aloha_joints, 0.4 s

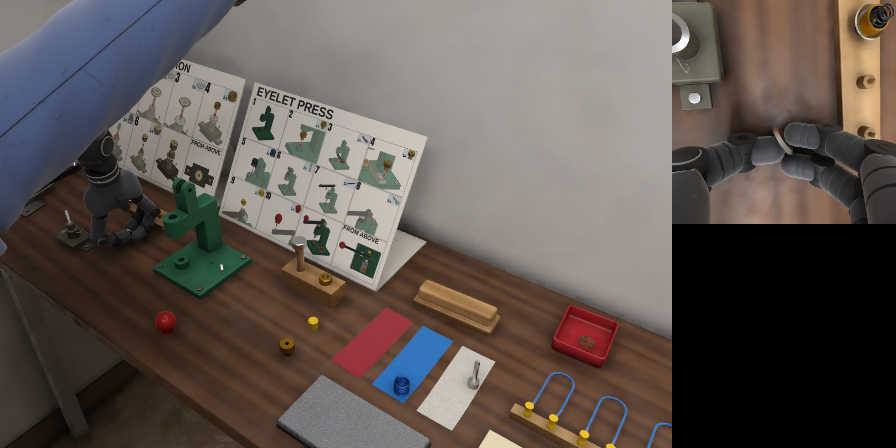R joints 110 -3 -122 111 -48 -5 -153, 613 216 9, 19 14 -97, 98 -11 17, 0, tips 0 -11 158, 15 9 160, -15 8 160. Torso joints 633. Base. Camera 103 -750 763, 63 51 -58, 63 -78 0
[1.929, -0.058, -2.136, 1.941, -0.844, -0.096, -2.671, 0.00, 0.000, -0.011, 0.158, 0.015, 0.009, 0.160, -0.015, 0.008, 0.160, 0.633, 0.000, 0.000, 0.000]

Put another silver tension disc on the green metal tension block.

[1.935, -0.058, -2.129, 1.955, -0.849, -0.097, -2.658, 0.03, 0.000, -0.014, 0.158, 0.015, 0.013, 0.160, -0.015, 0.012, 0.160, 0.633, 0.000, 0.000, 0.000]
